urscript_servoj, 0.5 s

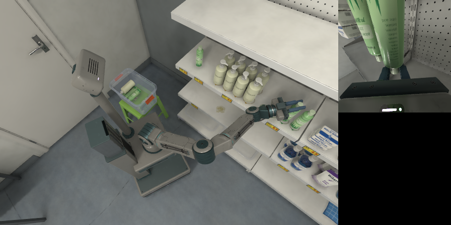R joints 60 63 75 82 -5 -46 -57, 806 -299 1065, 88 -37 29, 38 92 1, 24. Torso joints 328. Base. Camera 83 -446 1890, 13 45 -88, 90 -43 -9
servoj([1.0431, 1.0989, 1.3008, 1.4242, -0.0935, -0.8066, -0.9951])
rq_move(199)
set_torso([0.328])
set_base([0.000, 0.000, 0.0000])

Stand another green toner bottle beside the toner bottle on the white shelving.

servoj([1.0421, 1.1013, 1.2993, 1.4254, -0.0979, -0.8099, -0.9925])
rq_move(255)
set_base([0.000, 0.000, 0.0004])
